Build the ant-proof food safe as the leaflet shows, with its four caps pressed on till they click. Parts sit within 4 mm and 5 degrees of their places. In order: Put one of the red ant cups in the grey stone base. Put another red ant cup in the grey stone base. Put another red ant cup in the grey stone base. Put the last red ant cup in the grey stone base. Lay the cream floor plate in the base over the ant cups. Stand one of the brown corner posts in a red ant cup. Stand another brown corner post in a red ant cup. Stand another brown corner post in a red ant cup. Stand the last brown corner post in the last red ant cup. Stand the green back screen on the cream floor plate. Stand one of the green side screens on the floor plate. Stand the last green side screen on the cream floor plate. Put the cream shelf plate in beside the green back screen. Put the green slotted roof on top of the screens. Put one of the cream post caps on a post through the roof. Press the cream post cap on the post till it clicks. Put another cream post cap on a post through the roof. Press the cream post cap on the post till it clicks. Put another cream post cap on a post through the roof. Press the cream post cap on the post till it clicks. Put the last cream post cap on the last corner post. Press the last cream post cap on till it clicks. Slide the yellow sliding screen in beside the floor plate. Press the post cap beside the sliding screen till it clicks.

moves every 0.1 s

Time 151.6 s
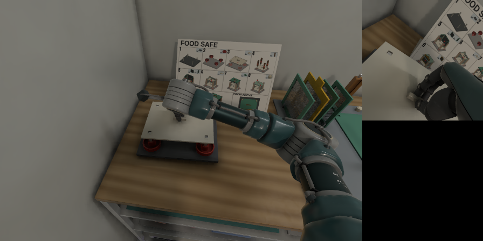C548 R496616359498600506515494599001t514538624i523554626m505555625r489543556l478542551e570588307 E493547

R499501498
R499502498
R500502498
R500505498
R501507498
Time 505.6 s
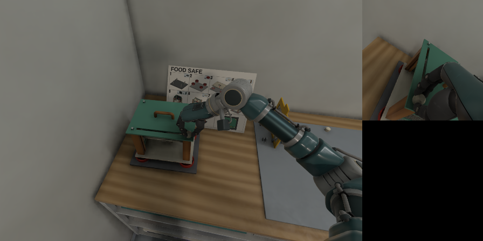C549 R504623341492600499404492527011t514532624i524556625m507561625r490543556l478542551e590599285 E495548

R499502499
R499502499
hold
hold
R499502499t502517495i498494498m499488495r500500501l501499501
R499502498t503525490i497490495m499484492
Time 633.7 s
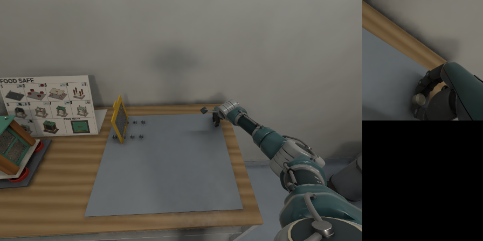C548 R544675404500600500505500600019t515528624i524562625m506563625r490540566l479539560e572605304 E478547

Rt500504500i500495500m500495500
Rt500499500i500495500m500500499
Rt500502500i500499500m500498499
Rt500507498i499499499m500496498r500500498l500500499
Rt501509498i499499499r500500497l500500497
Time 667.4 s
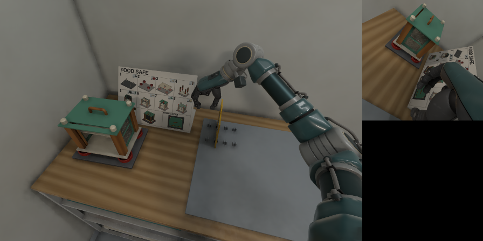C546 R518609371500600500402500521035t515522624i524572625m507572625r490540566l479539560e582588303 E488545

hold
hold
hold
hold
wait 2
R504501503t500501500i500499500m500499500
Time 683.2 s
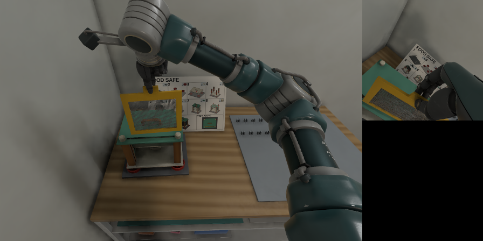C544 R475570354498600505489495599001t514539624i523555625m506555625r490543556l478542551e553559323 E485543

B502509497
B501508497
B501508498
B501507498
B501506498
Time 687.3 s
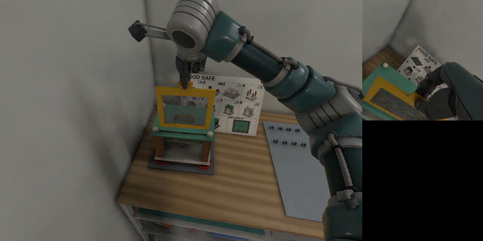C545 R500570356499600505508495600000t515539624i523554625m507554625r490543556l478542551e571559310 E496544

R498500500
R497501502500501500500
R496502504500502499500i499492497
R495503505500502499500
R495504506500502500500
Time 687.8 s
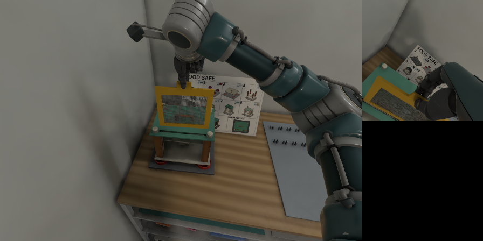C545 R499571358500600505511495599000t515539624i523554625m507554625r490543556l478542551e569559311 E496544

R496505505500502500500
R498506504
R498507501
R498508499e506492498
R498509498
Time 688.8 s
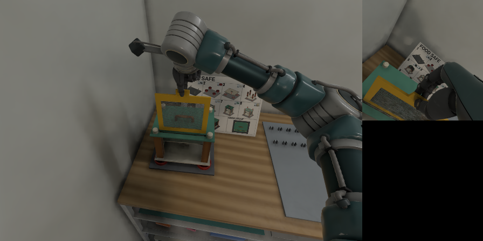C545 R498579360500600504512496599000t515539624i524554625m507554625r490543556l478542551e570561310 E496544

R499503498
hold
hold
hold
hold
R499499498
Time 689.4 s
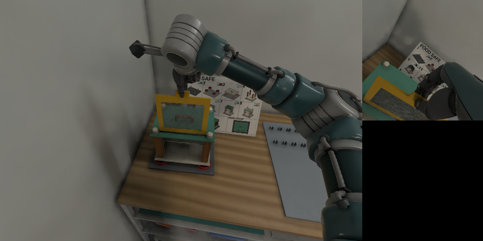C545 R498580360500600504512496599000t515539624i524554625m507554625r490543556l478542551e570561310 E496544

hold
R499498498
hold
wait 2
R499500498
R499501498
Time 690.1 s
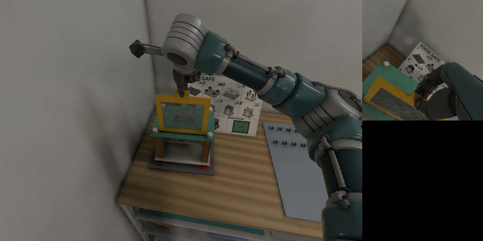C545 R498580360500600504512496599000t515539624i524554625m507554625r490543556l478542551e570561310 E496544

R499502498500501500500
R498503499
R498504499
R499504499
R499503499
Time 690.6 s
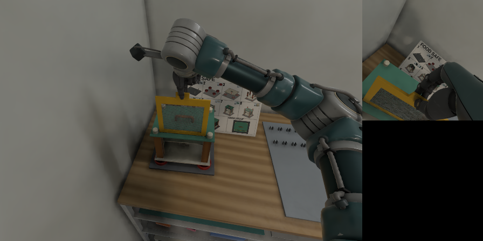C545 R498582360500600504513496599000t515539624i524554625m507554625r490543556l478542551e570562310 E496544

R499503499
R499502498
R500501498
hold
hold
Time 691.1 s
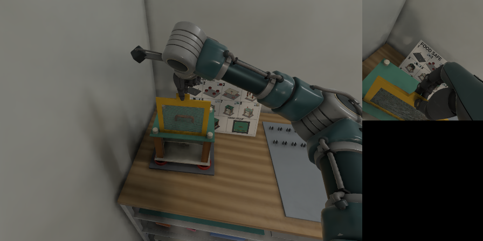C545 R498583360500600504513496599000t515539624i524554625m507554625r490543556l478542551e571563310 E496544

hold
R498500499
Rt503517494
R498500499
hold
hold
R499499499
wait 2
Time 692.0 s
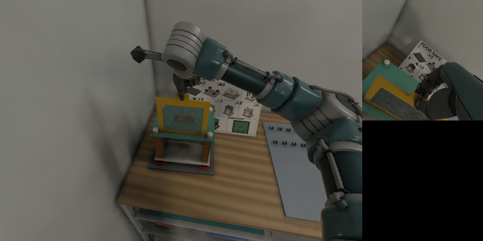C545 R498583360500600504513496599000t516539624i524554625m507554625r490543556l478542551e570563310 E496544

hold
hold
R498499498500499500500
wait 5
R500500499500499499500t502517494i499493498
hold
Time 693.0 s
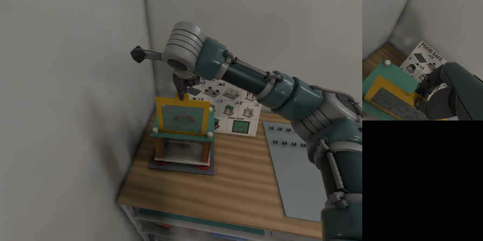C545 R498583360500600504512496599001t516539624i524555625m507554625r490543556l478542551e570563310 E496544

R500500498500499500500
hold
hold
R498499499
hold
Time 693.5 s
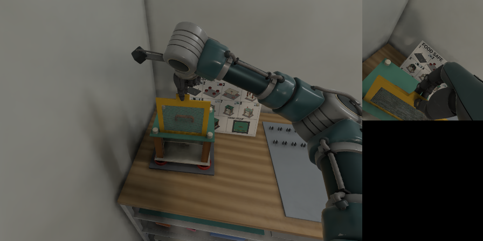C545 R498583360500600504511496599001t516539624i524555626m507554625r490543556l478542551e571563310 E496544

hold
hold
hold
R499499498501500500500
R498499498
R498500499
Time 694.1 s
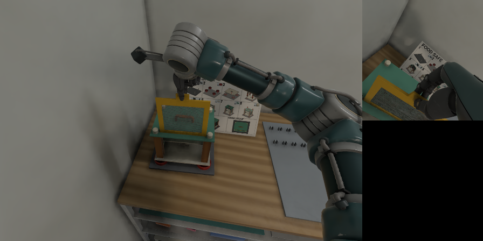C545 R498583360500600505511495599001t516539624i524555626m507554625r490543556l478542551e571563310 E496544

hold
R498500499
hold
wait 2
R499499499500500501500
R500499499
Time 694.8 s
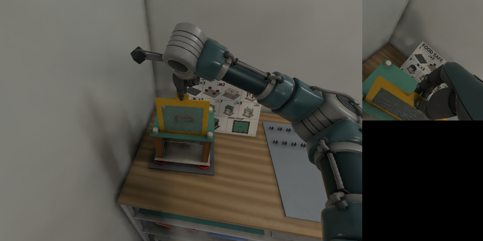C545 R498583360499600505511496599001t516539624i524555626m507554625r490543556l478542551e571563310 E496544

R500500499500500501500
R500500498
R499500498501500501500
hold
Ri498492496m498492496
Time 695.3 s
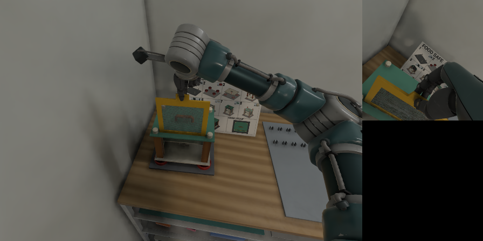C545 R498583360498600505511495599001t516539624i524555626m507554625r490543556l478542551e572564309 E496544

hold
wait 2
R499499498
hold
R500499497
hold
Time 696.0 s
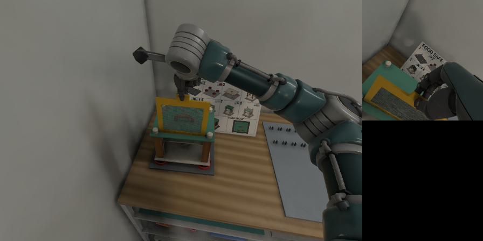C545 R498583360498600505511495599001t516539624i524555625m505554625r490543556l478542551e572564309 E496544

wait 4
R499500498
R500500498500499500500
R501500498
hold
R500500498
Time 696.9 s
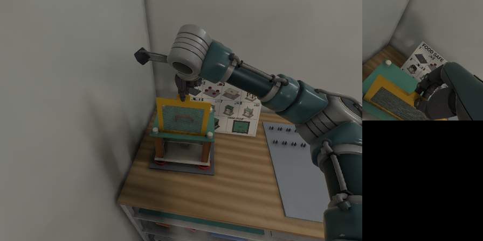C545 R499584360498600505510495599001t516539624i524555625m505554625r490543556l478542551e573564309 E496544

hold
hold
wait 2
R499499499500500499500
Rt501517493
R499499499499500499500
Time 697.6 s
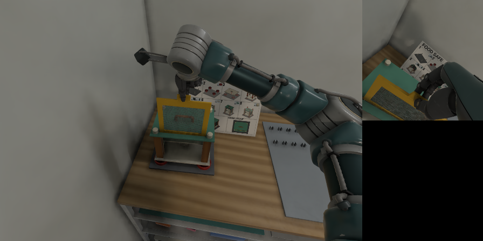C545 R499584360498600505510495599001t515539624i524555625m505554625r490543556l478542551e573564309 E496544

hold
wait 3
R498500499
hold
hold
hold
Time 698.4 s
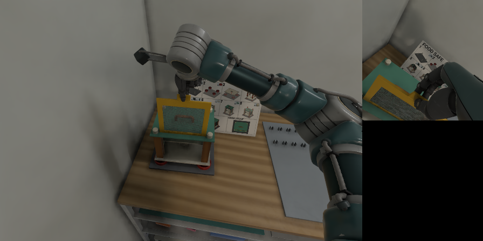C545 R499584360499600504510496599000t515539624i524555625m505554625r490543556l478542551e572564309 E496544

hold
R499499499
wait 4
R499500498
hold
R499501499
R499500500501501500500
hold
R498500499500501500500
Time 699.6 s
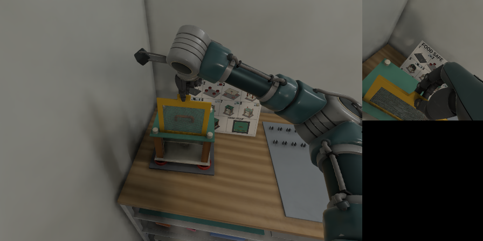C545 R499584360499600505511495599000t515539624i524555625m505554625r490543556l478542551e572564309 E496544

hold
hold
R499499499t500517494i497491497m500493497
hold
hold
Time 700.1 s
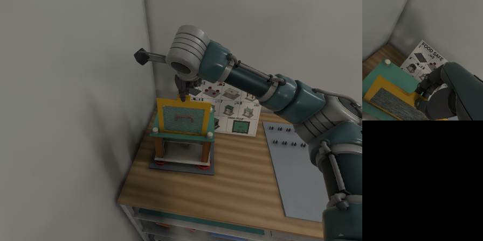C545 R499584360499600504511496599001t515539624i524555625m506555625r490543556l478542551e572564309 E496544

hold
R499500499
R499502499
R498503498500501499500
R498504497
R497505498501500499500
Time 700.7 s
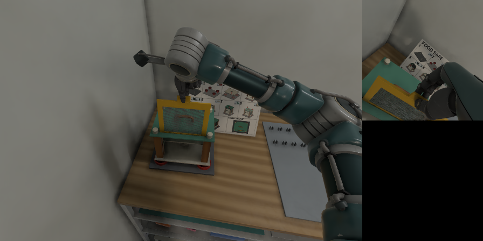C545 R499586360500600504512496599001t514539624i523555625m506555626r490543556l478542551e572565309 E496544

R498507498
R498507498
R498508498500500499500
R498508498e501501500
R498508498
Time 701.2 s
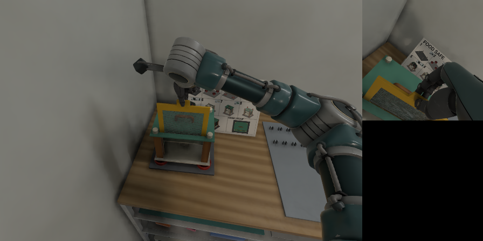C545 R498589360501600505512495599001t514539624i523555625m506555626r490543556l478542551e572566309 E496544

R499505498
R499504498
hold
hold
hold
R498501499
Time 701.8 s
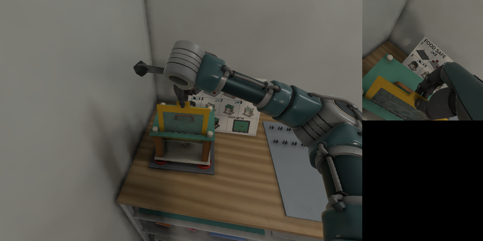C545 R499590360501600505512495599001t514539624i523555625m506555626r490543556l478542551e572566309 E496544

R498503499
R498506499
R498508499500501499500
R498511499
R498512499
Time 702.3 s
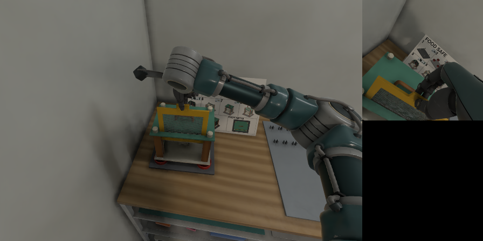C545 R498594360502600505513495599001t514539624i523555625m506555626r490543556l478542551e572568309 E496544

R498513499m500492496
R499513499
R498513498
R498513497
R498514498
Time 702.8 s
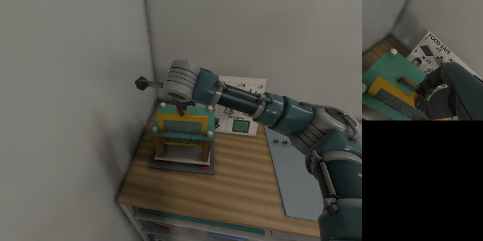C545 R498600360502600505513495599001t514539624i523555625m506555626r490543556l478542551e572571308 E496544

R499514499
R499513499
R499513498e501503499
R499513498
R499513499
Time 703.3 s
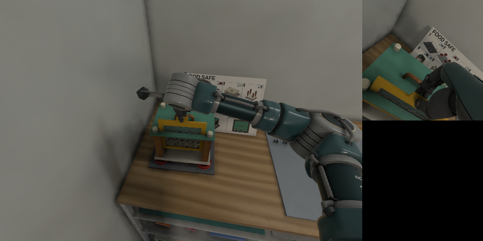C545 R498608360502600505512495599001t514539624i523555625m506555626r490543556l478542551e573574308 E496544

R499514499
R499514499
R499513499
R500514498
R499514498
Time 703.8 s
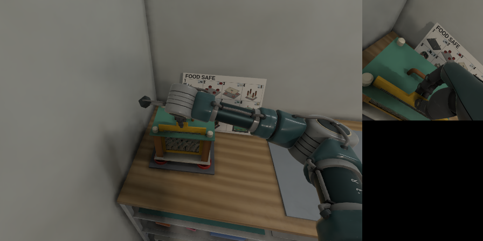C545 R498615360502600505513495599001t514539624i523555625m506555626r490543556l478542551e573578307 E496544

R499513498
R499511499
R500509499
R499507499
R498505498
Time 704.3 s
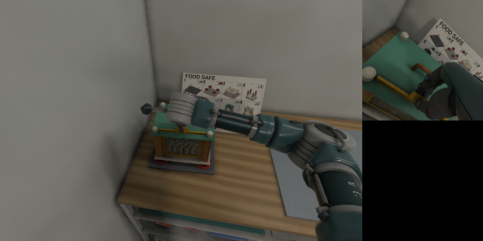C545 R498621360502600505513495599001t514539624i523555625m506555626r490543556l478542551e573581306 E496544

hold
hold
R499500499
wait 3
R500499499
hold
R501500500t501513496i499494498m500493497
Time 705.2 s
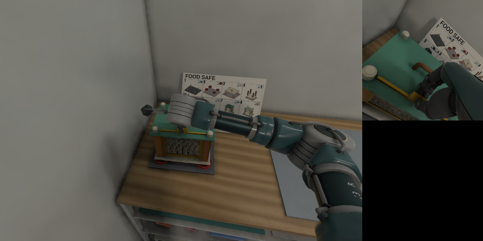C545 R498622360502600505513495599001t514539624i523555625m506555626r490543556l478542551e573581306 E496544

Rt500504499i500498499m500498499
Rt500499500i500501500m500501500
Rt500499500i500501500
Rt500498500i500502500m500502500
Ri500502500m500503500
Rt500495500i500506500m500506500r500499501l500499501
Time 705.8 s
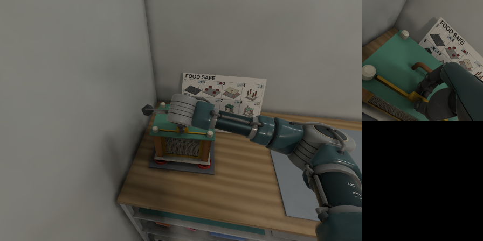C545 R498622360502600505513495599007t515536625i523558626m506558626r490543556l478542551e573581306 E496544

Rr500500503l500499504
Rr500499504l500499503
Rr500498507l501499506
Rl501499504
Rr500500503l501499504
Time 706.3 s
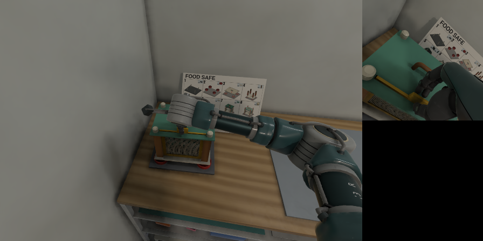C545 R498622360502600505513495599015t515532625i523562626m506562626r490541563l479540557e573581306 E496544

Rr500500502
hold
Rl500500501
Rr500499501
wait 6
R498493499t500506500i500495500m500494500
R498486499t501504499i500499499m500498499
R499481499t501509497i500496499m500496498r500500499l500500499e500489503
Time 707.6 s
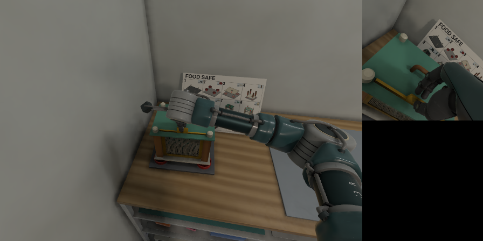C545 R498619360501600505513495599008t515536624i523560625m506559625r490540566l479539560e573580306 E496544

R500481498t500497500i500501500m500502500r500500501l501500500
R500481498r500500501l501500500
R500481498t500492501i500504500m500504500l500500501
R501482497m500503500
R504485495t500498500
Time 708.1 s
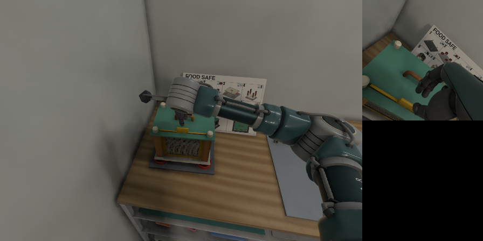C545 R499609360501600505512495599016t515531624i523563625m507562625r490540566l479539560e574575307 E496544

R512490490500499500500t500495500i500505500m500505500
R521493486500498500500t500497500i500503500m500503500
R529496482499497500500t500492500i500507500m500508500l500500499
R532496480499496500500t500497500i500502500m500502500e535494478
R532496478499496500500t500493500i500507500m500507500
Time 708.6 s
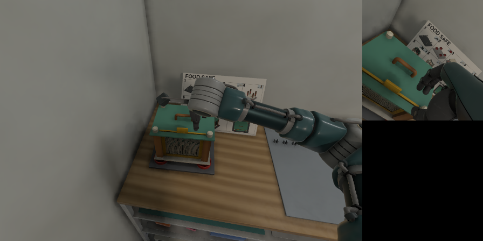C545 R510607353501600504509496600029t515525624i523569625m507569625r490540566l479539559e585574300 E496544

R532496477499496500500t500498500i500502500m500502500
R533497476499497500500t500493500i500507500m500507500
R534497476499497500500t500498500i500502500m500502500
R534497476499496500500t500493500i500507500m500507500
R533497477499496500500t500498500i500502500m500502500
